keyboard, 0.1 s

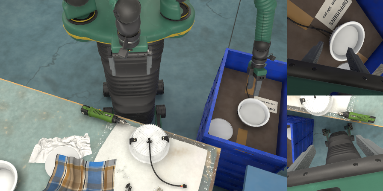R -45 725 588, 0 100 0, -100 0 -6, 110. L 576 1144 795, 6 92 -39, 8 -39 -92, 64. Base. Camera 1756, 0 83 55, 100 0 0

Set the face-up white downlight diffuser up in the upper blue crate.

L> r22 z26
